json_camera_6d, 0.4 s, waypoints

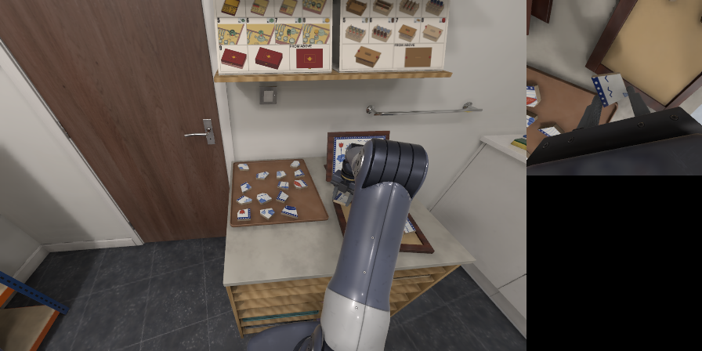R 325 101 805, 0 77 63, 73 43 -53, 47. Base. Camera 1492, 0 -77 -63
{"arm": {"position": [0.325, 0.101, 0.805], "rotation": [0.680, -0.465, 0.567, 0.733, 0.429, -0.528], "gripper": 0.047}, "base": [0.000, 0.000, 0.000]}

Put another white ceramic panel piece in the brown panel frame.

{"arm": {"position": [0.378, 0.098, 0.811], "rotation": [0.926, -0.245, 0.288, 0.378, 0.584, -0.718], "gripper": 0.037}, "base": [0.000, 0.000, 0.000]}
